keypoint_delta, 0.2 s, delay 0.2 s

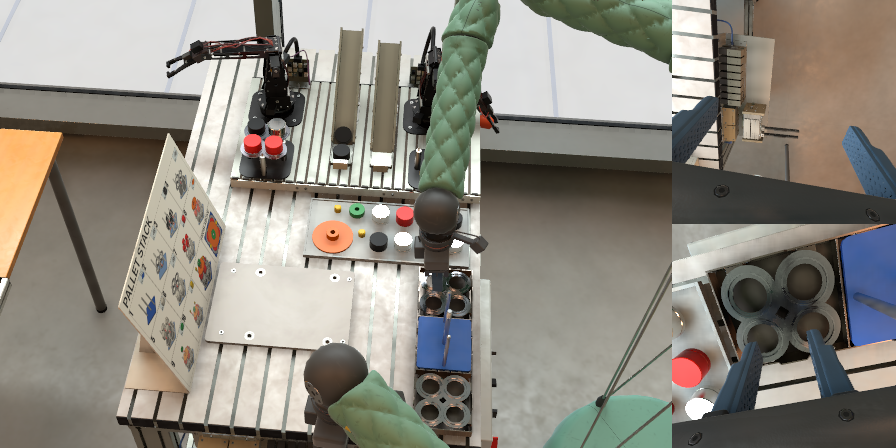R 205 1557 1119, 9 100 -1, -10 0 -100, 40. L -2 1325 636, 0 100 0, -20 0 -98, 110. Base. Camera 1601, 0 78 63, 100 0 0

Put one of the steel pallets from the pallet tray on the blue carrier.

R496521498500500500500500500 L501499500499501500499501500 B500500500
